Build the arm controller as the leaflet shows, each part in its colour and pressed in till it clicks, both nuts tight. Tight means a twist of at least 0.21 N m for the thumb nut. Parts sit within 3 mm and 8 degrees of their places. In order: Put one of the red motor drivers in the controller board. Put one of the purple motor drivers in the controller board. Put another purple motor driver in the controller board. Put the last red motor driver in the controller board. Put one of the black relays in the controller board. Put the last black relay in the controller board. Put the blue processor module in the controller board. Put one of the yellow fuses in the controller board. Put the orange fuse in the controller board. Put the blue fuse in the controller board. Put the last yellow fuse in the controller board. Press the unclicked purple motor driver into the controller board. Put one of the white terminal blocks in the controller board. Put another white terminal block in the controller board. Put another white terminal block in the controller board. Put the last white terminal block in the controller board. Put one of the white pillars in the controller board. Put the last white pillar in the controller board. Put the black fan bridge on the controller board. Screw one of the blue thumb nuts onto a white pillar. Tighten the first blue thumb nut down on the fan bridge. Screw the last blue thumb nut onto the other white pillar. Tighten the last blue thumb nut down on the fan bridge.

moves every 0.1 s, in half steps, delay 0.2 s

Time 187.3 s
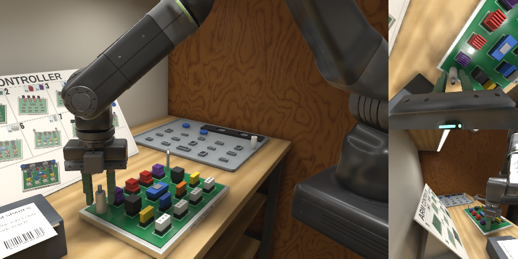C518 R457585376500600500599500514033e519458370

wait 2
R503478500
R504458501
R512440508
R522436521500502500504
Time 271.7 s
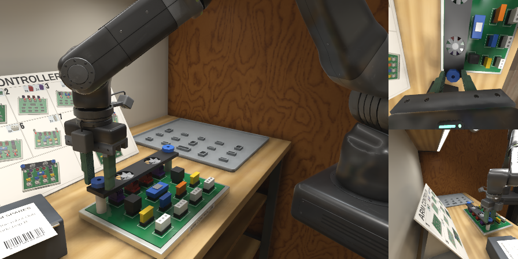C518 R457575377500600500598500480039e523452371

R503500500500394500500
R503498500500394500500
R501498501500394500500
R503498500500394500500
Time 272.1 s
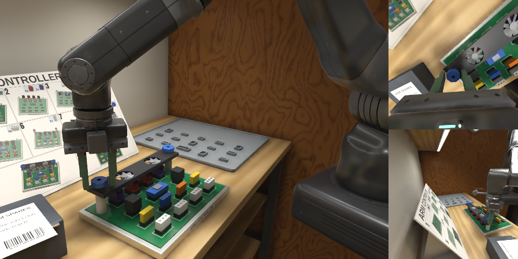C518 R457575377500600500584500555039e523452370

R503498500500394500500
R503498500500394500500
R501498501500394500500
R501500501500394500500
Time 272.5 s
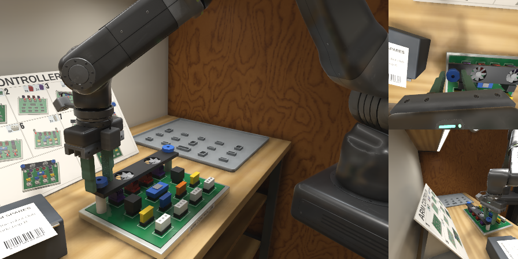C518 R457575376500600500521500598039e523452370

R503500500500394500500
R503498500500394500500
R501498499500392500500
R500498500500392500500
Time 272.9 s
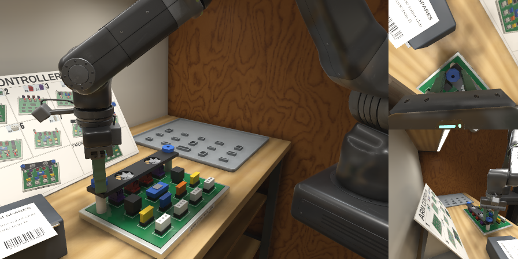C518 R457575377500600500446500584039e523452371

R501498501500394500500
R503498500500394500500
R503498500500394500500
R503498500500394500500
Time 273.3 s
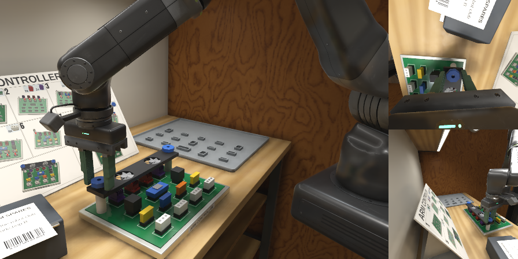C518 R456575377500600500402500521039e523452371

R501498501499394501500
R503498500499394501500
R503498500501394501500
R503498500501400501500
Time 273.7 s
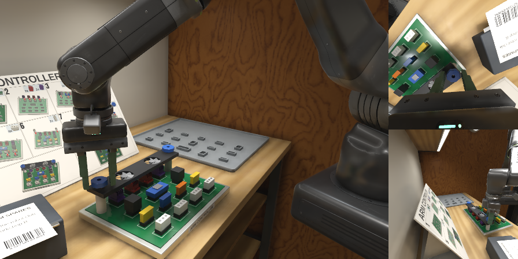C518 R456575377500600499416500446039e523452371

R501498501500436500500
hold
hold
R503500500500500500461
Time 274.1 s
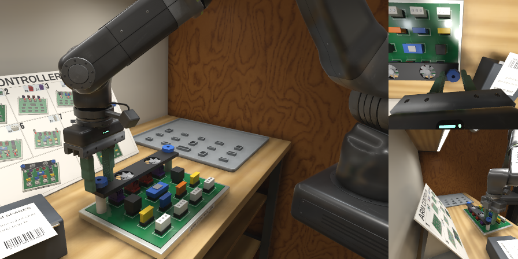C518 R456575377500600500460500409039e523452371

hold
hold
hold
hold
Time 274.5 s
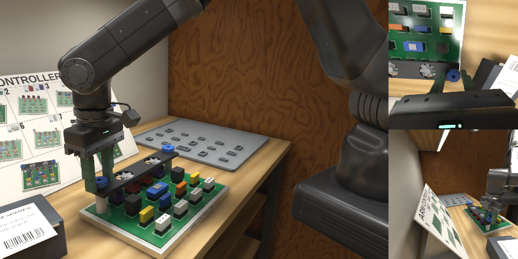C518 R456575376500600500460500408030e523452371

hold
R503498500500508500500
R503498500500544500500
R503498500500584500500
R503498500500602500500
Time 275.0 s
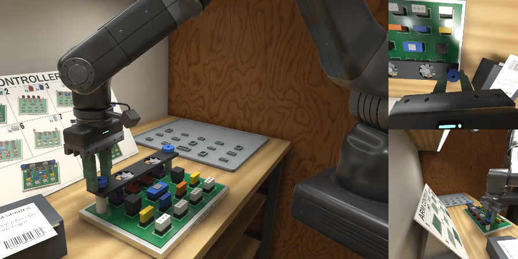C518 R456575376500600500454500411029e523452371

R501498501500606500500
R501498501500606500500
R501498501500606500500
R503498500500606500500
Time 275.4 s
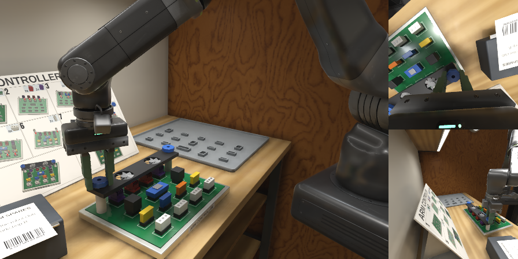C518 R456575376500600500403500475029e523452371

R503498500500606500500
R503498500500606500500
R503498500500608500500
R503498500500608500500
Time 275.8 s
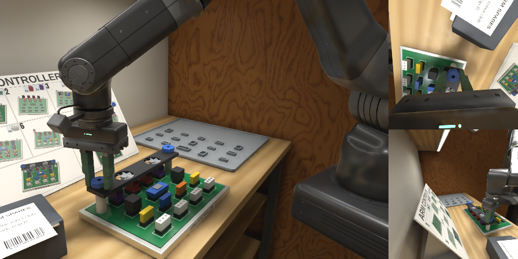C518 R456575376500600500409500541029e523452371

R503498500500606500500
R503498500500606500500
R503498500500606500500
R503498500500606500500
